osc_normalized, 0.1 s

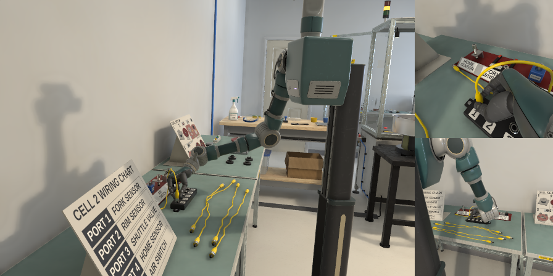R 514 -108 47, -5 68 -73, 100 8 1, 1, tips 20 35 123, 16 57 125, 7 45 62, -10 43 56, -22 42 51. Base. Camera 459 1193 535, -5 -98 -18, -100 4 3

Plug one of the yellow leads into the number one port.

[0.003, 0.001, 0.004, 0.000, 0.000, 0.000, 1.00, 0.000, 0.000, 0.000, 0.000, 0.000, 0.000, 0.000, 0.000, 0.000, 0.000, 0.000, 0.000, 0.000, 0.000, 0.000, 0.000, 0.000, 0.000]
